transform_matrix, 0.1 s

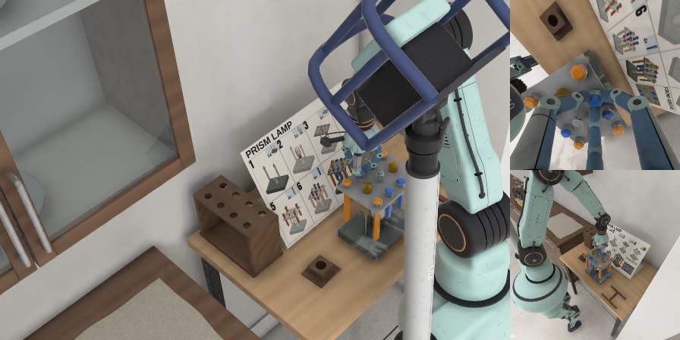R 386 -60 985, 0 0 -100, 59 -81 0, 18, tips 0 -18 146, 15 9 146, -14 7 146. Base. Camera -539 819 2231, 61 -38 -70, -59 -80 -9
matrix: 0.810 0.586 0.001 0.386 0.586 -0.810 0.001 -0.060 0.001 0.000 -1.000 0.985; gripper: 0.018; thumb: 0.000 -0.018 0.146; index: 0.015 0.009 0.146; middle: -0.014 0.007 0.146
base: 0.000 0.000 0.000

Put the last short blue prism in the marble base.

matrix: 0.811 0.586 0.004 0.385 0.586 -0.811 0.000 -0.059 0.003 0.003 -1.000 0.975; gripper: 0.003; thumb: 0.000 -0.003 0.139; index: -0.003 -0.004 0.134; middle: 0.003 -0.002 0.136
